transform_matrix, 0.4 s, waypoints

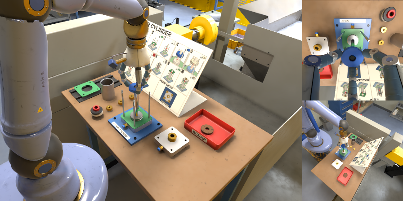R 437 59 193, 0 0 -100, 59 81 0, 44, tips 0 -33 147, 29 15 148, -21 12 147. Base. Camera 1 -407 646, 57 52 -64, 69 -72 3
matrix: -0.808 0.589 0.000 0.437 0.589 0.808 0.005 0.059 0.002 0.004 -1.000 0.193; gripper: 0.044; thumb: 0.000 -0.033 0.147; index: 0.029 0.015 0.148; middle: -0.021 0.012 0.147
base: 0.000 0.000 0.000

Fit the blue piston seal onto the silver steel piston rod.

matrix: -0.810 0.586 0.001 0.436 0.586 0.810 0.004 0.060 0.001 0.004 -1.000 0.186; gripper: 0.030; thumb: 0.000 -0.030 0.146; index: 0.027 0.013 0.147; middle: -0.018 0.010 0.146
